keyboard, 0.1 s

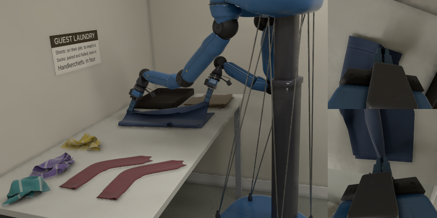R 208 493 1917, -40 91 -15, 21 25 95, 7. L -238 532 1993, -47 88 1, 23 11 97, 9. Base. Camera 601, -2 27 96, 100 8 0

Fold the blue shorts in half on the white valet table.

R> d3 f9 w5 k2 L> d4 f4 w3 k1 e2 j2 x4
